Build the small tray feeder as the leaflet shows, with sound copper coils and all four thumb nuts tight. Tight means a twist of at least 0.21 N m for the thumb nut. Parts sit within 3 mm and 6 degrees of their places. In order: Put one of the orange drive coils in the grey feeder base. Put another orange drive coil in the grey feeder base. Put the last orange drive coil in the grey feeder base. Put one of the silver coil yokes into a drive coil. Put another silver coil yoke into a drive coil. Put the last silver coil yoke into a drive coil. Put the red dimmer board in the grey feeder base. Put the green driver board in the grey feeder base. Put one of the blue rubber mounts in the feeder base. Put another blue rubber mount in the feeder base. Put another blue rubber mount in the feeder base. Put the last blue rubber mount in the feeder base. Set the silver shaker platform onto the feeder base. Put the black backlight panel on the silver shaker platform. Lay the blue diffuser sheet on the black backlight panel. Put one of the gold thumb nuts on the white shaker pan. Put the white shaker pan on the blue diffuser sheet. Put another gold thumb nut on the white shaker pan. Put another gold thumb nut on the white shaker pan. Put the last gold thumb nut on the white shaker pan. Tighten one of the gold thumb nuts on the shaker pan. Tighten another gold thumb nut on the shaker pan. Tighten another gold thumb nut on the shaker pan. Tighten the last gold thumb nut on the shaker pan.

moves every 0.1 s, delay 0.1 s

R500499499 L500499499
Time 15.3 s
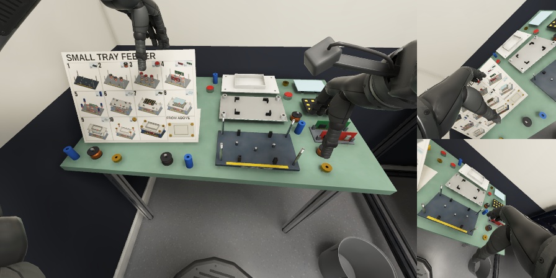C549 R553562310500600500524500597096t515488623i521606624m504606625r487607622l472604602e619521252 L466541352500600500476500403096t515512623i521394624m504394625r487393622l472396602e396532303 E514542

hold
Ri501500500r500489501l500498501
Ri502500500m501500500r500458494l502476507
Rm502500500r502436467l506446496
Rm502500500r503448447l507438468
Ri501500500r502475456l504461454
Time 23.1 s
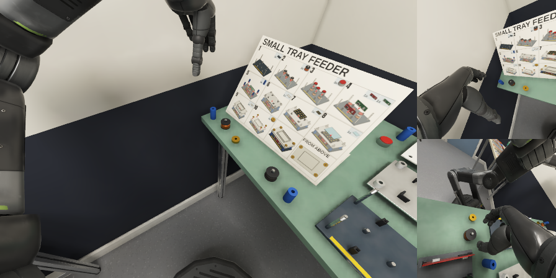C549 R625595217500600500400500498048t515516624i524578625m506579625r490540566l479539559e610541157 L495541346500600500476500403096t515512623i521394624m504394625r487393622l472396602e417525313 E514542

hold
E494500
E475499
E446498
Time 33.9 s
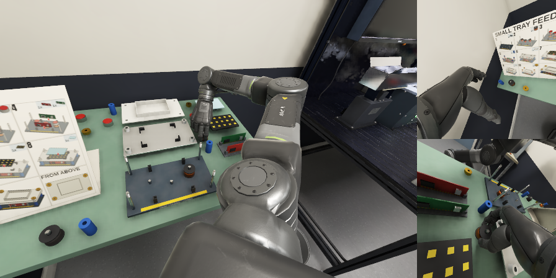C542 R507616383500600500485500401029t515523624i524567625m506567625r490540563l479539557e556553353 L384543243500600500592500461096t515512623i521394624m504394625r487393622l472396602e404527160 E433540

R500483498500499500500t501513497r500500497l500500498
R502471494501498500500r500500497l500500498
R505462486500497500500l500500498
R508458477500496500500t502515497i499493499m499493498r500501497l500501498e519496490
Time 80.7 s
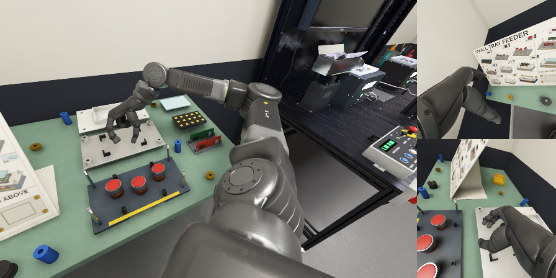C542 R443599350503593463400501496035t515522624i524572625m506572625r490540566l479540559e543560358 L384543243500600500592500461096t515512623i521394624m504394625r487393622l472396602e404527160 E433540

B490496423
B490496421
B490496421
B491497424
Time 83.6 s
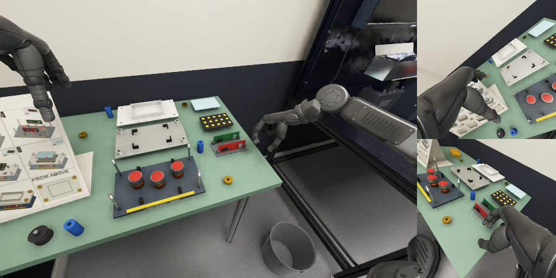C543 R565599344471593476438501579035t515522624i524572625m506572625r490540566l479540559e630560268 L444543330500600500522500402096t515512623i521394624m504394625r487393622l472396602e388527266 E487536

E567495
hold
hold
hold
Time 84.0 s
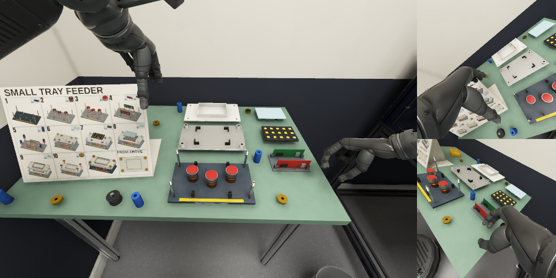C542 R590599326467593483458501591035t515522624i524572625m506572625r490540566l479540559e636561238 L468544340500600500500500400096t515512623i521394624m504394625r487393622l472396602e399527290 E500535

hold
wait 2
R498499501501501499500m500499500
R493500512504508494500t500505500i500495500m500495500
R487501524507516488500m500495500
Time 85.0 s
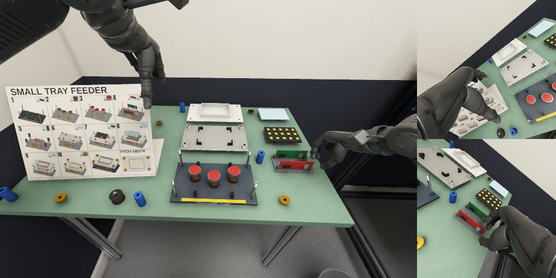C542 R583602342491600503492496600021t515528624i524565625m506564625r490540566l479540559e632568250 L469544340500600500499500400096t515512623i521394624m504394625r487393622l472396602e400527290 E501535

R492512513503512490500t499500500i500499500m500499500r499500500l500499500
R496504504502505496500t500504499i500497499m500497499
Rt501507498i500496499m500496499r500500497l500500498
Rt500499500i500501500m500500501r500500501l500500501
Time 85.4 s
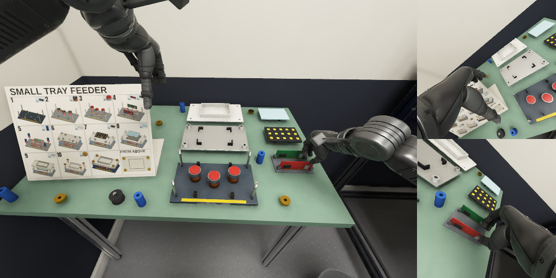C542 R582605345500600507502493600016t515531624i524562625m506562625r490540566l479539559e629571255 L469544340500600500499500400096t515512623i521394624m504394625r487393622l472396602e400527290 E501535

Rt500503500i500499500m500499500r501500500l501500500
Rt499495502i500502501m500503501r500500502l500500502
R499500499t500498501i500500501m500498500
R500506498500501499500t500502501i500497501m500496501
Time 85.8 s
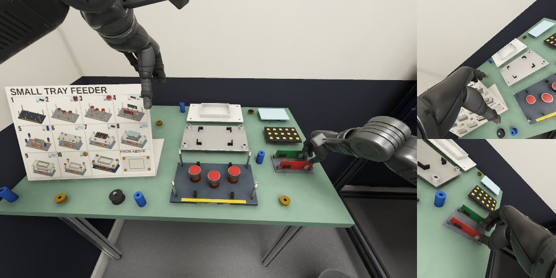C542 R582605345500600507502493600014t515533624i524562625m506562625r490540566l479539559e629571255 L469544340500600500499500400096t515512623i521394624m504394625r487393622l472396602e400527290 E501535

R500513498t500505500i500495500
R500514498500501500500i500494500m500495500l501500500
R499509499t500505500i500494500m500494500
Rt500504500i500494500m500494500
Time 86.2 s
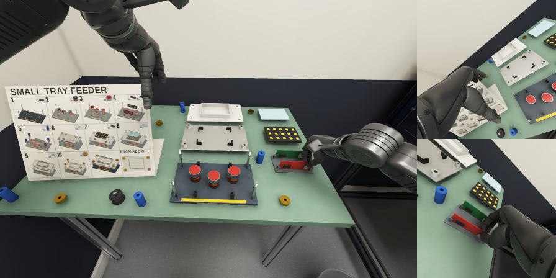C542 R582611345500600507503493600004t515537624i524556626m506555626r490540566l479539560e629573254 L469544340500600500499500400096t515512623i521394624m504394625r487393622l472396602e400527290 E501535

R499500499t500499500i500494500m500495500
Rt501505498i499497499m500498498r500500499l500500499
Rt501507497i499498498m500498497r500500497l500500498
Rt501511498i499496498m500496498l500500497
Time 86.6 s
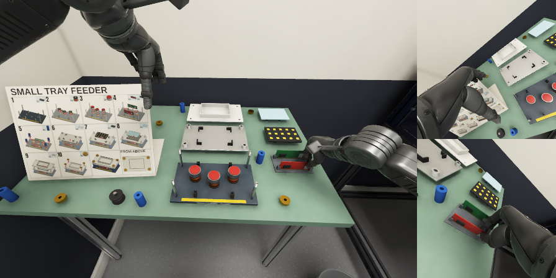C542 R582611345500600507503493600000t515538624i523553626m506553625r490540565l479539559e629573255 L469544340500600500499500400096t515512623i521394624m504394625r487393622l472396602e400527290 E501535

Rt501510497m499495498r500500497
Rt501510497i499494498m499494498r500500497l501500498 Li501500500r500507501l500501500
Rt501511496m499494497l501501498 Li502500500m501500500r500533498l502518507
Rt501512496i498494497m500493497r500501497l500501498 Lm502500500r502562474l505549500
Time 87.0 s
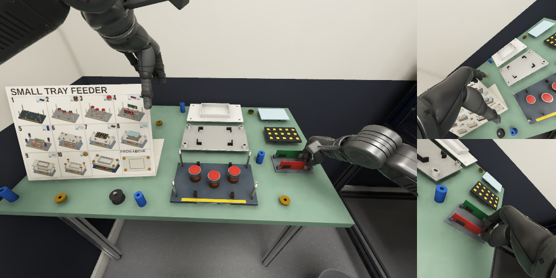C542 R582611345500600507503493600000t515539624i524552625m506552625r490540562l479539556e629573255 L469544340500600500499500400096t515512623i522395624m504394625r488397622l472397603e400527290 E501535

Rt501513496i498494498l500501498 Li502500500r502556453l507563475
Rt501514495i498493497m499493496r500501498l500500498 Lr503532452l505545452
Ll503517461
Rt502516494i498491496m499491495r500501498l500501498 Lr500501490l500500480
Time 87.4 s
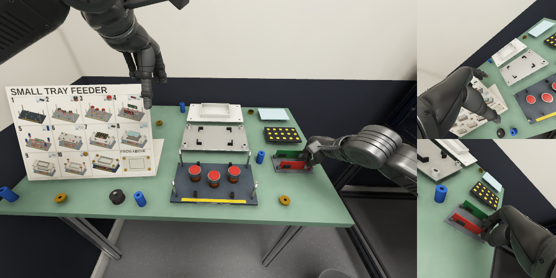C542 R582611345500600507503493600000t515540624i523552625m506552625r490541559l479540553e629573255 L469544340500600500499500400096t515512623i524395624m506394625r490460572l478462566e400527290 E501535

Ll501500496
R500495500 Lt500495501i500508501m500505500r500499496l501499496
R499485500r500501498l500501499 Lt500490501i500514501m500511500
R493475498 Lt500489501i500514501m500512500
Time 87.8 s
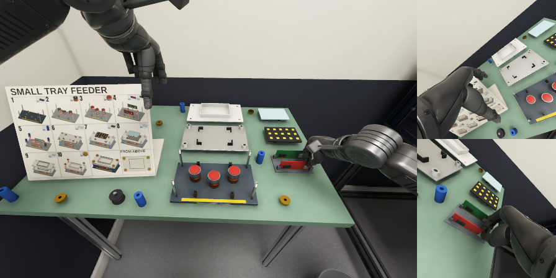C542 R582609345500600507504493600000t515540624i523552625m507552625r490542557l478541552e629573255 L469544340500600500499500400092t515507624i524403626m506399625r490460567l479461560e400527290 E501535

R479470492 Lt500487500i500511500m500512500
R465471487 Lt500488500i500511500m500512500
R453477483e488500525 Lt500487500i500511500m500512500
R445484481499499500500i499492497m499495498 Lt500487500i500511500m500512500
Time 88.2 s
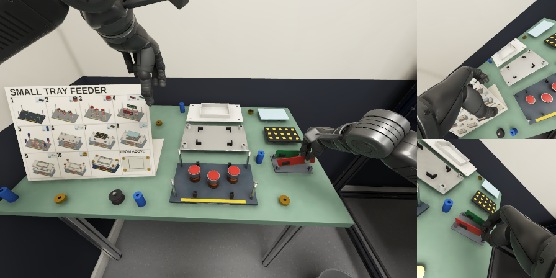C542 R571597341501600508504492600000t513538624i523552625m507549623r490543556l478542551e626572262 L469544340500600500499500400061t515492624i524418626m506414625r490460567l479460559e399527290 E501535

R442488481 Lt500488500i500512500m500512500
R443489482t504520493i499494498m499496499 Lt500490500i500512500m500512500
R446486481 Lt500491500i500512500m500512500
R448485480499499501500t501516494i498495498m499492497 Lt500491500i500506500m500511500
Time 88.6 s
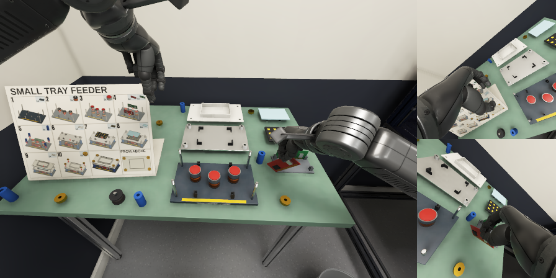C542 R551593334501600507503493600000t516542624i523550625m506551625r490543556l478542551e619573272 L469544340500600500499500400036t515480624i524430626m506427625r490460567l479460559e400527290 E501535

R448484480i498493497m499492496e464491539 Lt500491500i500505500m500505500
R448485481e465475538 Lt500497500m500504500
R447485481e464463536 Lt500496500
R448485481500499500500e461458532 Lt500497499i500503499m500503499r500500499
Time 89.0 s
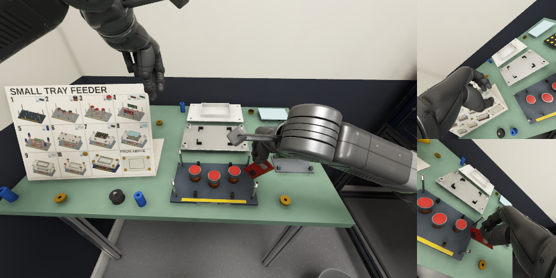C542 R527586325500600507503493600000t516543624i523550625m506550625r490543556l478542551e601565292 L469543339500600500499500400021t515472624i524437626m506436626r490460567l479460559e400527290 E501535

R448484481e458454527 Lt500499500i500500499m501501500
R448484481m500494497e454451523 Lt500499500
R449484481e451447516 Li500498500m500499500
R450487481e452450510
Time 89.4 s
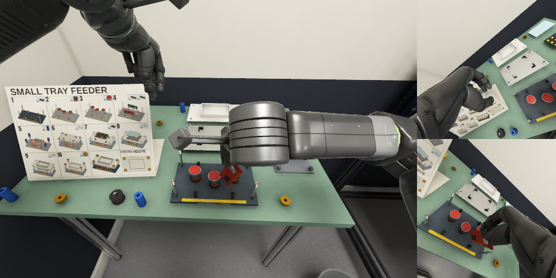C542 R506580318501600507502493600000t517543624i524550625m506550625r490543556l478542551e583545302 L469544339500600500499500400018t515470624i524437625m507437625r490460566l479460559e400527290 E501535

R448488481500499500500e447447503
R454498482e453456498 Le500500500
R469513487e466473497
R484519493e481493500
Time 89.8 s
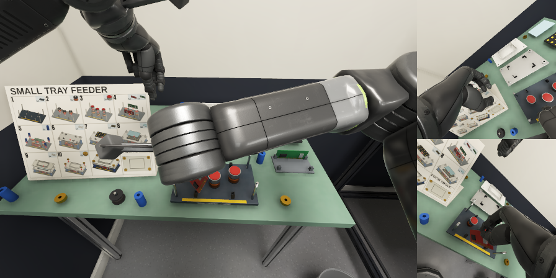C542 R488580311501600507501493600000t517543624i524550625m506550625r490543556l478542551e564528302 L469544340500600500499500400018t515470624i524437625m506436625r490460566l479460559e401527290 E501535

R495512497e493500501
hold
hold
hold
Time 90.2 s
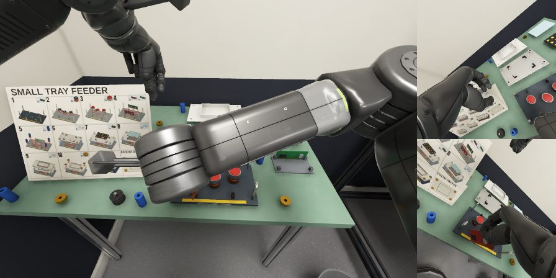C542 R486584311501600507501493600000t517543624i524550625m506550625r490543556l478542551e561528302 L469544340500600500499500400018t515470624i524437625m506436625r490460566l479460559e400527290 E501535

hold
hold
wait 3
L502499499
R502499499 L503499499
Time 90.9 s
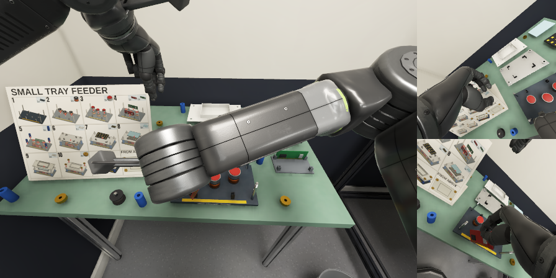C542 R486584311501600507501493600000t517543624i524550625m506550625r490543556l478542551e562528302 L469544340500600500499500400018t515470624i524437625m506436625r490460566l479460559e400527290 E501535

hold
hold
hold
hold
B502493499
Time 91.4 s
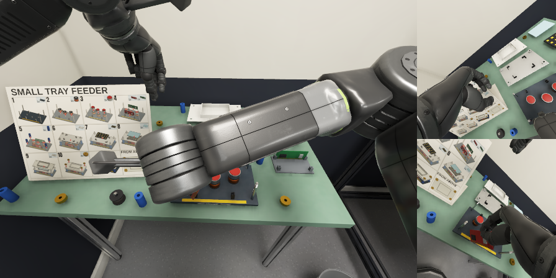C542 R486584311501600507501493600000t517543624i524550625m506550625r490543556l478542551e562528302 L469544340500600500499500400018t515470624i524437625m506436625r490460566l479460559e401527290 E501535

B506479497
B511465494
B513456492
B513456493
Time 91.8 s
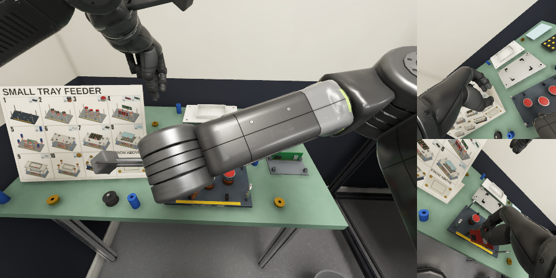C542 R488584311501600507501493600000t517543624i524550625m506550625r490543556l478542551e565528303 L471544340501600500499500400018t515470624i524437625m506436625r490460566l479460559e404527291 E501535

B510464495
B506481497
L491498496
hold
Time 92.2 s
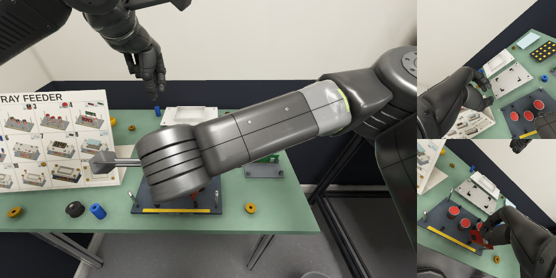C542 R485584311500600507501493600000t517543624i524550625m506550625r490543556l478542551e558528302 L468544339499600500499500400018t515470624i524436625m506436625r490460566l479460559e397527289 E501535

R497499498
hold
hold
hold
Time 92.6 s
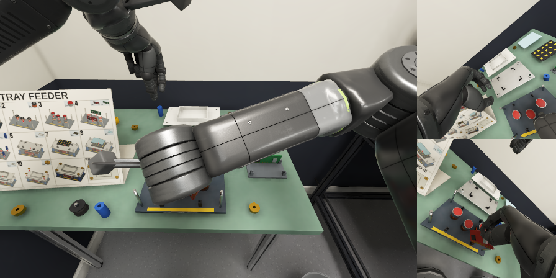C542 R487584311501600507501493600000t517543624i524550625m506550625r490543556l478542551e563528302 L470544340500600500499500400018t515470624i524436625m506436625r490460566l479460559e402527291 E501535

hold
hold
hold
hold
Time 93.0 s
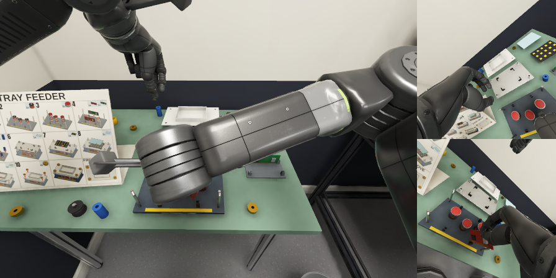C542 R486584311501600507501493600000t517543624i524550625m506550625r490543556l478542551e562528302 L469544340500600500499500400018t515470624i524436625m506436625r490460566l479460559e401527290 E501535

R502508499
R501518499
R501528498
R501532498
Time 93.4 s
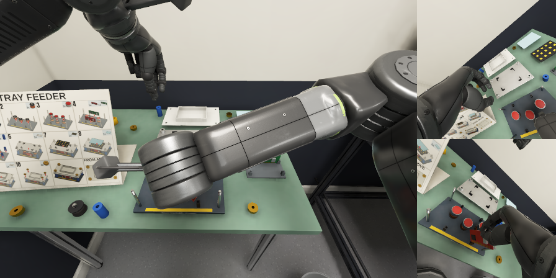C542 R486589311501600507501493600000t517543624i524550625m506550625r490543556l478542551e561532304 L469544340500600500499500400018t515470624i524436625m506436625r490460566l479460559e401527290 E501535

R501530498
R501524498501500501500
R501516498
hold
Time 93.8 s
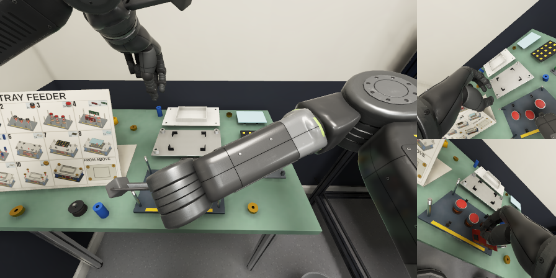C542 R486600311500600508501492600000t517543624i524551625m506549624r490543556l478542551e560538305 L469544340500600500499500400018t515470624i524436625m506436625r490460566l479460559e401527290 E501535

R501503499t499514494
hold
hold
R501495499499500500500e502495499
R501489499497499499500e504491498
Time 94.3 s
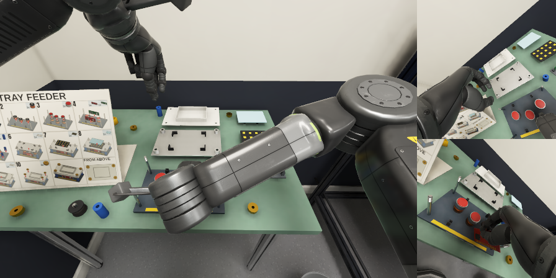C542 R486600311500600508501492600000t517543623i524551625m506549624r490543556l478542551e560537305 L469544340500600500499500400018t515470624i524436625m506436625r490460566l479460559e401527290 E501535

R500490502488498498500e507495498
R499496504479497496500
R498500505474496496500
R498503504474496496500
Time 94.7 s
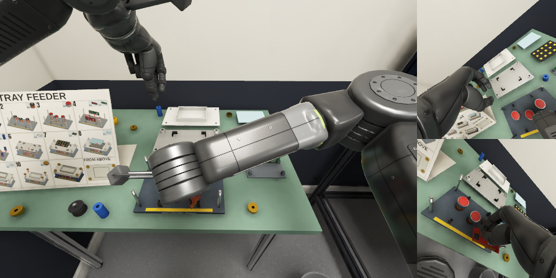C542 R486598311505599488498513599000t517543623i524551625m506549624r490543556l478542551e562538305 L469544340500600500499500400018t515470624i524436625m506436625r490460566l479460559e401527290 E501535

R499505504477497496500
R499506502482497497500
R500503500490498498500
hold
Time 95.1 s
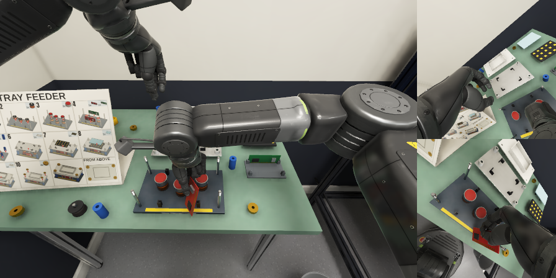C542 R485600311511590459495542591000t517543623i524551625m506549624r490543556l478542551e561543306 L470544340500600500499500400018t515470624i524436625m506436625r490460566l479460559e401527290 E501535

hold
R501499499t499514494m500496498
hold
hold
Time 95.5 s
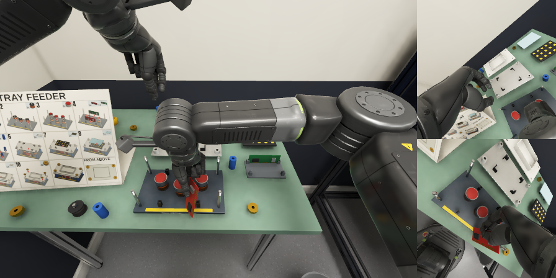C542 R485600311511590458495543590000t517543623i524551625m506549624r490543556l478542551e561543306 L470544340500600500499500400018t515470624i524436625m506436625r490460566l479460559e401527290 E501535

R502490500505497505500
R503481500511494511500
R506475504515491517500
R509474508515490519500 L503500498500500499500t500501500m500499500
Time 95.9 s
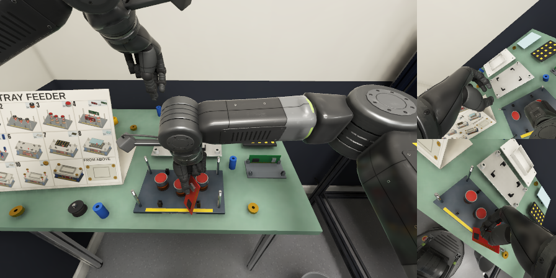C542 R486596312504594467486533593000t517543623i524551625m506549624r490543556l478542551e570541305 L470544340500600500499500400018t515470624i524436625m506436625r490460566l479460559e401527290 E501535

R511475512515490521500 L506510498496501494500
R511478514514490522500e549510485 L509523497492502488500
R511480517513489522500e550517482 L512535497488503483500
R511480518512489523500 L514541496486504479500
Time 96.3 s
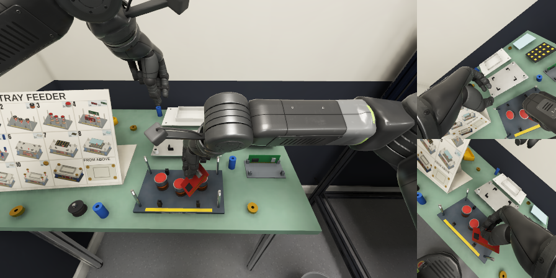C542 R488588318482597485468509594000t517543623i524551625m506549624r490543556l478542551e584543301 L472549339508599494497495400020t515471624i524436625m506436625r490460566l479460559e399531291 E501535

R512483519511490523500 L515544496484504478500
R512485520510490524500 L514545496484504478500
R512493518509491522500 L510539497487504482500
R510501515506493519500 L505530498491502487500
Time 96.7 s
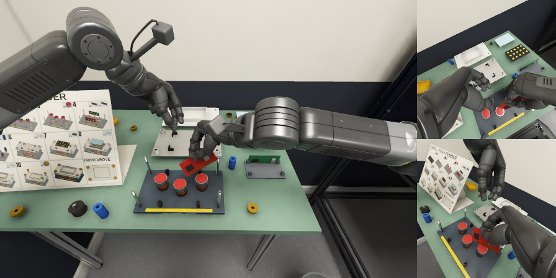C542 R491580326453588495456481588000t517543623i524551625m506549624r490543556l478542551e602555292 L479567337536589472487475404020t515471624i524436625m506435625r490460566l479460559e394548291 E501535

R505503508503496512500 L502517498495501493500
R502501502 L501506498498500497500
hold
R500499499
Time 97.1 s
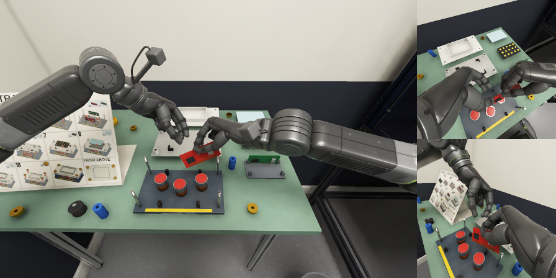C542 R493581331438578496454468583000t517543623i524551625m506549624r490543556l478542551e608562287 L480575336546581464482469407020t515471624i524436625m506435625r490460566l479460559e391556289 E501535

hold
hold
hold
R499499499 L500499500
hold
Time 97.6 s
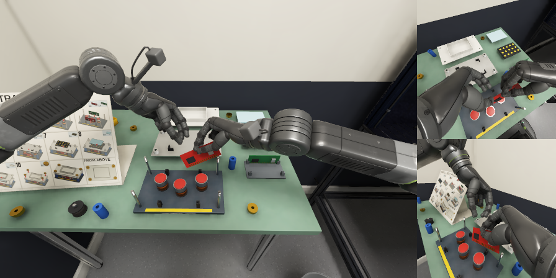C542 R493581331438578496454469583000t517543623i524551625m506549624r490543556l478542551e608562287 L480575337546581464482469407020t515471624i524436625m506435625r490460566l479460559e391556289 E501535

hold
hold
B499504500
B494516500
L498499498 B489530500
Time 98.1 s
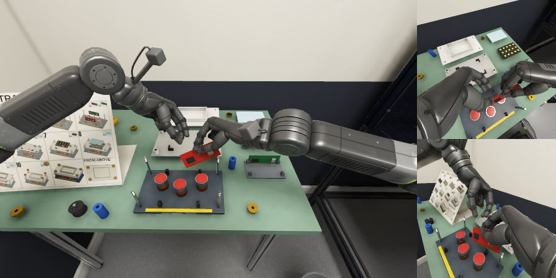C542 R493581331438578496455469583000t517543623i524551625m506549624r490543556l478542551e606562286 L480575337546581464482469407020t515471624i524436625m506435625r490460566l479460559e389556289 E501535

B485541500
Li500499500 B484544501
B487538500
Rt498515494m499497499 B492524500
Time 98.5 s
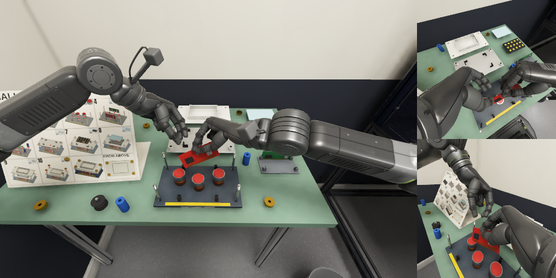C542 R493580331438579496454469583000t517543623i524551625m506549624r490543556l478542551e608562287 L480575337547581464482469407020t515471624i524436625m506435625r490460566l479460559e390556289 E501535

hold
R509500502500500501500
hold
Ri498492497m500495498
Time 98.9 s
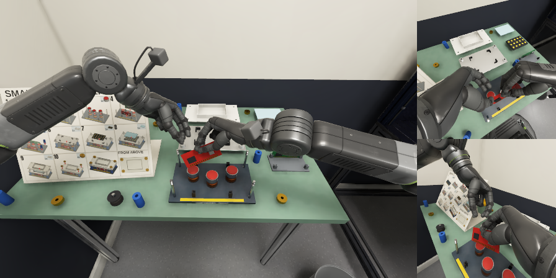C542 R494581331438578496455469583000t516544623i524551625m505549625r490543556l478542551e610562287 L482575337546581464482469407020t515471624i524436625m506435625r490460566l479460559e393556290 E501535

hold
Rt500513494m500493496
hold
hold
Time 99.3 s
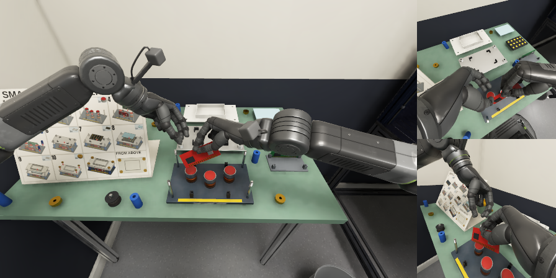C542 R493581331438579496454468583000t517544623i524551625m506549625r490543556l478542551e609562287 L480575337547581464482469407020t515471624i524436625m506435625r490460566l479460559e392556289 E501535

hold
hold
L505510494498501500500
L510520489496502500500
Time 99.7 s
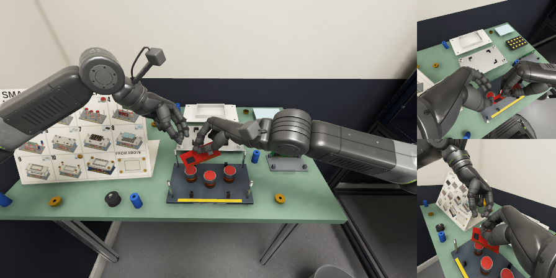C542 R493581331438578496454468583000t517543623i524551625m506548624r490543556l478542551e608562287 L480575337546581464482469407020t515471624i524436625m506435625r490460566l479460559e391556289 E501535

L513524487
L512519489499501500500
L507511493
hold
